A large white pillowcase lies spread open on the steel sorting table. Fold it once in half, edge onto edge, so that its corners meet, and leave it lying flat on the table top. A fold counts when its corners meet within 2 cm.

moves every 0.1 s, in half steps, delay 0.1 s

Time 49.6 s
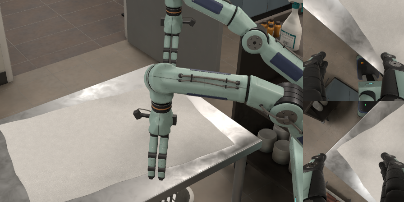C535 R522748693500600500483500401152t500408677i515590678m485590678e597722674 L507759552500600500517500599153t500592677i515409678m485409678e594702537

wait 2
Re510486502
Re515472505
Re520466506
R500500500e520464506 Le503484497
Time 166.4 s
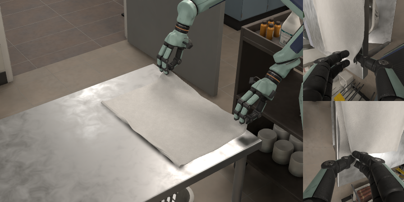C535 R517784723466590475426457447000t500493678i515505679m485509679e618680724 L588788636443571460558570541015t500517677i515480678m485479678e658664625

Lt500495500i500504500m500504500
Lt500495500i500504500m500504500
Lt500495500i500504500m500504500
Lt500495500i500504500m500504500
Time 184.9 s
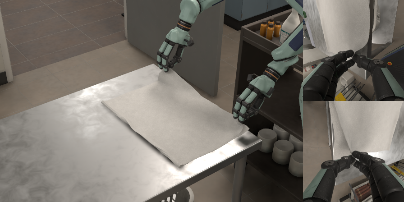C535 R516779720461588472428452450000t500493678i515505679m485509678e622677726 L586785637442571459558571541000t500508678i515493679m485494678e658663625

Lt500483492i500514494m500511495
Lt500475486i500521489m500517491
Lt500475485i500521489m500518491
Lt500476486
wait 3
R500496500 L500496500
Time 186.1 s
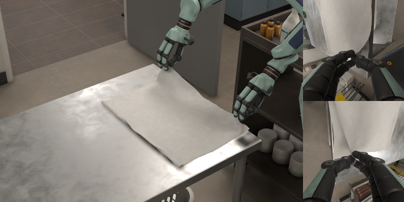C535 R516777720461588472428452450000t500493678i515505679m485509678e622676725 L585782636443572460559569542000t500504676i515495678m485496677e657661623

R492478497498500504500 L470456479510500485500
R489476497498500504500 L467454476512500483500
R490478495497502503500 L468456475512500483500
R493480495497502503500 L475464479510500485500
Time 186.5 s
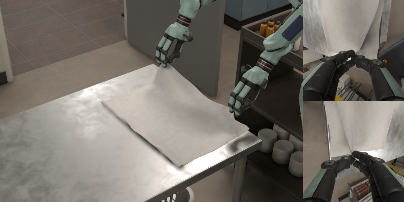C535 R514771719458586471429449451000t500493678i515505679m485509678e623675725 L579772631452582467567558547000t500504676i515495678m485496677e645646609

R494488497497500503500 L481474482508500488500
R497494500 L490486490
hold
hold
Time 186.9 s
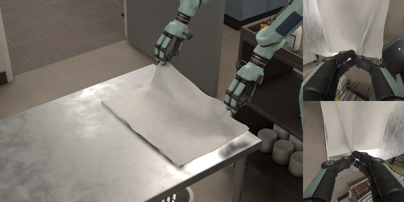C535 R513770719457585470430448451000t500493678i515505679m485509678e623674725 L576769629457585470570552549000t500504676i515495678m485496677e640642603

hold
hold
hold
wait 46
R504504502 L507508507498500504500
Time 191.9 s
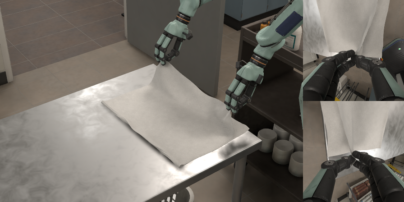C535 R513770719457585470430448451000t500493677i515505679m485509678e623675725 L576769629457585470570552549000t500504676i515495678m485496677e640642603

R508512503 L518518516495500507500
R510520505 L532530522491500511500
R507524507 L539540527490500515500
R505526506 L541546527488500517500
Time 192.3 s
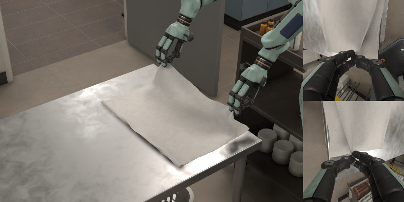C535 R515773719457585470430448451000t500493677i515505679m485509678e624676726 L582775633451580465565560546000t500504676i515495678m485496677e649649613

R507526505 L541544527488500517500
R508526506501500501500 L539540524491500514500
R507524507 L536536521494500511500
R505520506 L529536514495500507500e523538525
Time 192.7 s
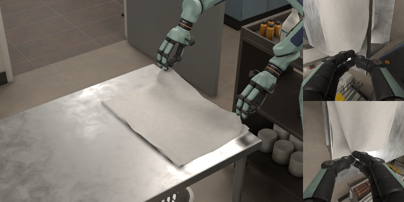C535 R516779721457585470430447451000t500493677i515505679m485509678e624679728 L590783638443572460558570542000t500504676i515495678m485496677e660661623

R504518504 L524534508
R506516503 L517530509
R506514503 L515526510e495516510
R506510503 L512520508e486510508
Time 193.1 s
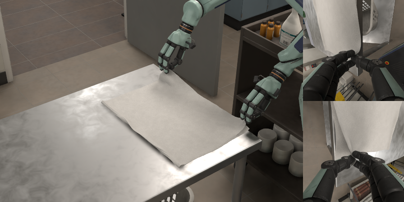C535 R517782722457585470430447451000t500493677i515505679m485509678e624681729 L594790640442570459557571541000t500504676i515495678m485496677e661667627

R501508501 L508514506i500519491e486506505
R500504500 L506508503e491504503
hold
hold
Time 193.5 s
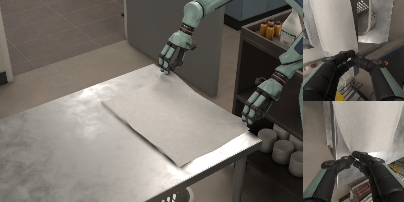C535 R518784722457585470430448451000t500493677i515505679m485509678e624681729 L595792641442570459557571541000t500504676i515496678m485496677e659668627

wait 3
L499500499t500482489i500515492m500513493
L497502497t500500496i500499497m500497498
L494504497t500517500i500478501m500478501
L493506495t500532501i500470501m500471501
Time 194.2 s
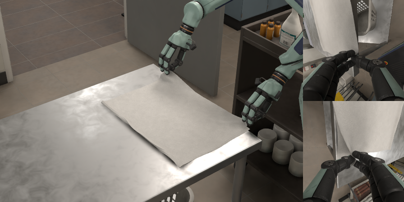C535 R518784722457585470430448451000t500493677i515505679m485509678e624681729 L595792641442571459558571541000t500505674i515495677m485494676e659668628

L490506495t500533502i500470501
L489506494t500520501i500483500m500484501
L490508495t500506500i500494499
L493508495i500499500
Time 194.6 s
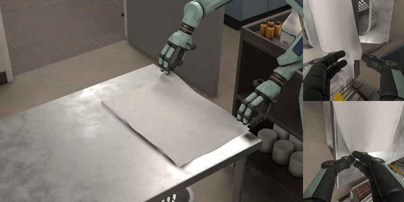C535 R518784722457585470430448451000t500493677i515505679m485509678e624681729 L593793640442571459558571541050t500538676i515464678m485467678e658669628

L494508497
L493506498
L496508498
L500510500
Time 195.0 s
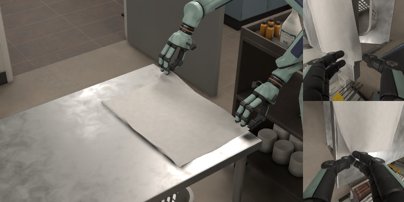C535 R518784722457585470430448451000t500493678i515505679m485509678e624681729 L592795639442571459557571541050t500537676i515464678m485465678e657670629

L501512501
L500510500
hold
hold
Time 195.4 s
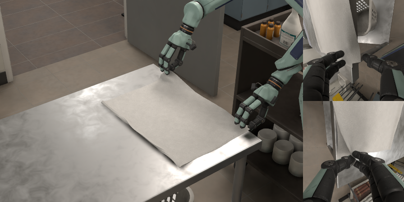C535 R518784722457585470430448451000t500493678i515505679m485509678e624681729 L592797640442571459557571541050t500537676i515464678m485465678e657672630

L500500500
hold
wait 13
L498502504497500503500
L494504508494502505500
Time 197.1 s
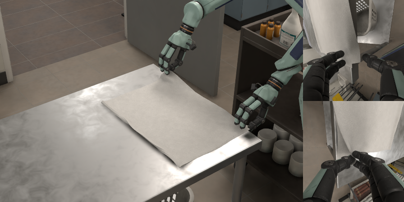C535 R518784722457585470430448451000t500493677i515505679m485509678e624681729 L592797640442570459557571541050t500537676i515464678m485465678e657673630

L488504508495502507500e501520510
L486502505497500506500e491516508
L487498498e489504502
L489492494e489492497
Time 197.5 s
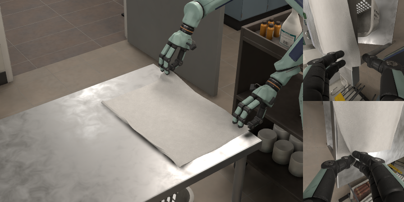C535 R518784722457585470430448451000t500493677i515505679m485509678e624681729 L589798641439567457555574538050t500537676i515464678m485465678e657676632

R501500499 L493482495501500499500e490480490
L496478496503500494500
L497474497503500494500
L499472499504500496500
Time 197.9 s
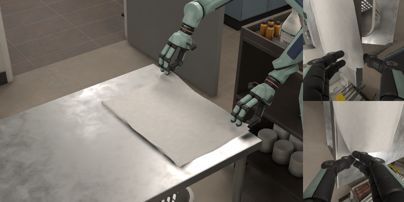C535 R518784722457585470430448451000t500493677i515505679m485509678e624681729 L588794640441569458556573539050t500537676i515464678m485465678e654670629

L499472499503500497500
L497476497502500496500
L497478497
L497478500500500500500
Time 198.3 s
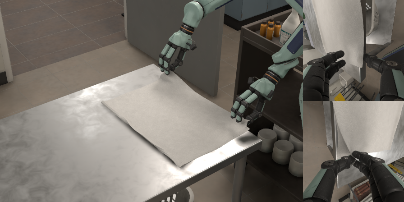C535 R518784722457585470430448451000t500493677i515505679m485509678e624681729 L587789640442571460558570540050t500537676i515464678m485465678e652665625

L497482500
L496488498
L496494498
hold
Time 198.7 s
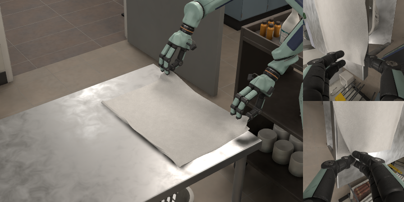C535 R518784722457585470430448451000t500493677i515505679m485509678e624681729 L587786640442571459558571540050t500537676i515464678m485465678e652663624

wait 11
Lt500499500i500502500m500502500
Lt500496500i500505500m500505500
Lm500505500
Lt500496500i500505500m500505500
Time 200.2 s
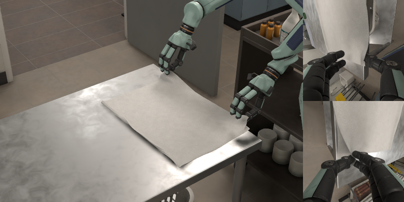C535 R518784722457585470430448451000t500493677i515505679m485509678e624681729 L586786640442571459558571540046t500535676i515467678m485467678e653663624

Lt500496500i500505500m500505500
Lt500496500i500505500m500505500
Lt500496500i500505500m500505500
Lt500496500i500505500m500505500
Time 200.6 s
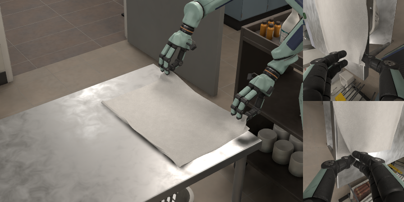C535 R518784722457585470430448451000t500493677i515505679m485509678e624681729 L586786640442571459558571540036t500531676i515472678m485472678e653663624

Lt500496500i500505500m500505500
Lt500496500i500505500m500505500
Lt500496500i500505500m500505500
Lt500496500i500505500m500505500
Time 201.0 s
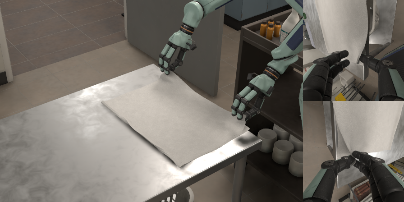C535 R518784722457585470430448451000t500493677i515505679m485509678e624681729 L586786640442571459558571540025t500526676i515478678m485479678e653663624

Lt500496500i500505500m500505500
Lt500496500i500505500m500505500
Lt500496500i500505500m500505500
Lt500496500i500505500m500505500
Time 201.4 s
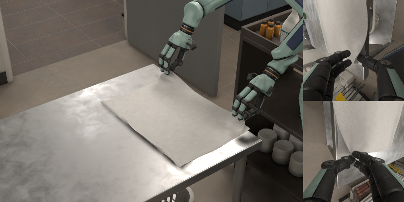C535 R518784722457585470430448451000t500493677i515505679m485509678e624681729 L586786640442571459558571540014t500521676i515484678m485485678e653663624

Lt500496501i500505500m500506500
Lt500496501i500505500m500506500
Lt500496500i500505500m500506500
Lt500494500i500505500m500506500
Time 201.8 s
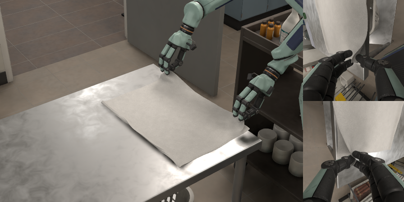C535 R518784722457585470430448451000t500493677i515505679m485509678e624681729 L586786640442571459558571540003t500516677i515490678m485491678e653663624

Lt500494500i500505500m500506500
Lt500495500i500505500
Lt500494500i500504500
Lt500493499
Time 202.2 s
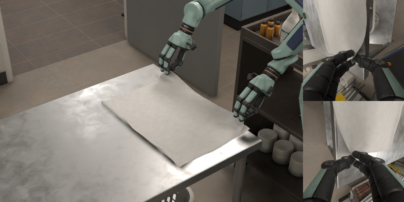C535 R518784722457585470430448451000t500493677i515505679m485509678e624681729 L586786640442571459558571540000t500510678i515494679m485496679e653663624

Lt500496498i500504498m500504498
Lt500487494i500512495m500511495
Lt500478488i500519491m500517491
Lt500473485i500522489m500520489
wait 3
L499498499
R499496499 L499494499t500475486
R499488499 L497486497501500499500
R496476496 L492476491503500494500
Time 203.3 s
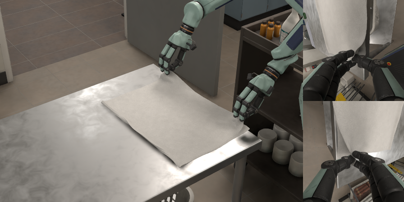C535 R518783722457585470430448451000t500493677i515505679m485509678e625681729 L586785639442571460558571540000t500509677i515494679m485498678e652662623

R493468493500500497500 L485464484506500492500
R488460490502500496500 L478454477509500486500
R486456488502500496500 L471448472513500482500
R488452487503500497500 L467446468515498481500
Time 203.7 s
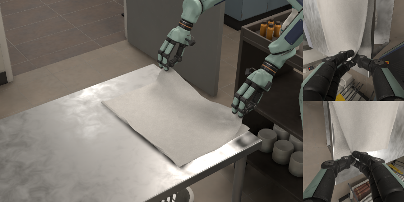C535 R516777721458586471429449451000t500493677i515505679m485509678e624677727 L584778637447576463562565543000t500509677i515494679m485498678e648654617

R488452490504500496500 L466446466514498479500
R489460491 L471454472511500482500
R490472493500500497500 L477468481509500486500
R496484496 L488484490
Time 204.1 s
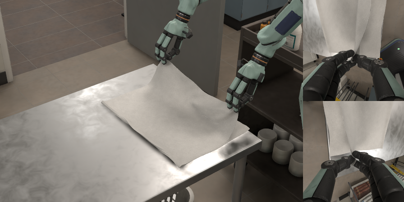C535 R514767718460588473428452450000t500493677i515505679m485509678e622672722 L577767630459587471571550550000t500509677i515494679m485498678e634639598

L496494498
hold
R499500499
hold
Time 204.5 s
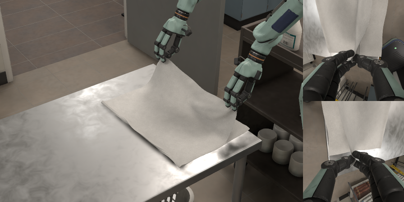C535 R513766718461588472428452450000t500493677i515505679m485509678e622671722 L576765630461588472572548550000t500509677i515494679m485498678e633639597

hold
hold
hold
hold
hold
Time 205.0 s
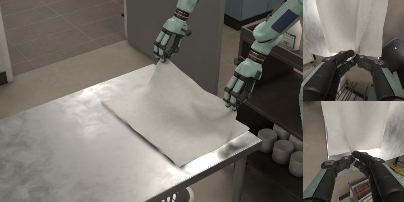C535 R513766718461588472428452450000t500493677i515505679m485509678e621672722 L576766630461588472572548550000t500509677i515494679m485498678e633639597

hold
hold
hold
hold
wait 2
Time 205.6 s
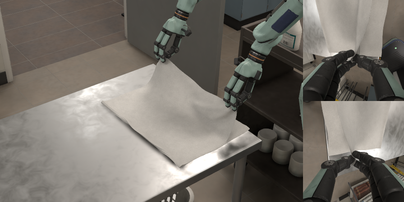C535 R513766718461588472428452450000t500493677i515505679m485509678e621672722 L576766630461588472572548550000t500509677i515494679m485498678e633639597

hold
hold
hold
hold
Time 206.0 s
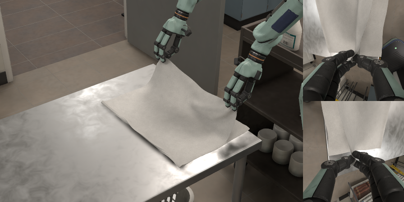C535 R513766718461588472428452450000t500493677i515505679m485509678e621672722 L576766630461588472572548550000t500509677i515494679m485498678e633639597

hold
hold
hold
hold
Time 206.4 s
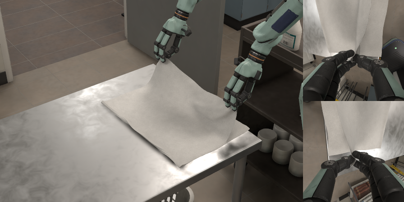C535 R513766718461588472428452450000t500493677i515505679m485509678e621672722 L576766630461588472572548550000t500509677i515494679m485498678e633639597

hold
hold
hold
hold
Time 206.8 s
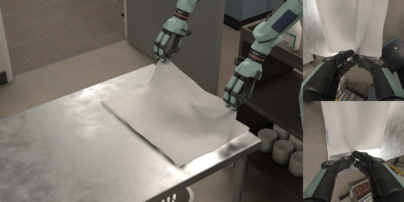C535 R513766718461588472428452450000t500493677i515505679m485509678e621672722 L576766630461588472572548550000t500509677i515494679m485498678e633639597

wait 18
R493486493503500497500 L492484491503500497500
R485468484504500496500 L484466482504500496500
R474448472506500492500 L474448472506500492500
R470436468507500490500 L470438468507500490500
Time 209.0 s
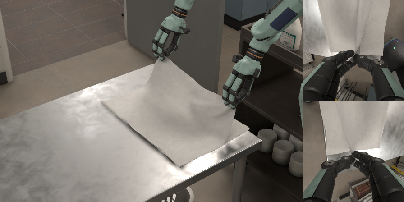C535 R511761716463589474427454449000t500493677i515505679m485509678e620670720 L573761627463589474573546551000t500509677i515494679m485498678e632637593

R462426465509500489500 L462426465507500490500
R459422462510500490500 L455418460508500488500
R455418457509500495500 L448414456508500488500
R451418456510502499500 L444414454508500488500
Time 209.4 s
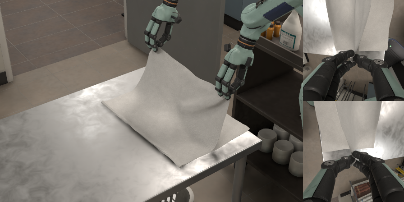C535 R503746708469593479424462446000t500493677i515505679m485509678e612666709 L565745620470593480576536554000t500509677i515494679m485498678e627630576

R449418457510502502500 L444418457508500488500
R448416458510502507500 L444422457508500488500
R448420458508502512500 L441420457506500489500
R448422458508504514500 L438414459506500492500
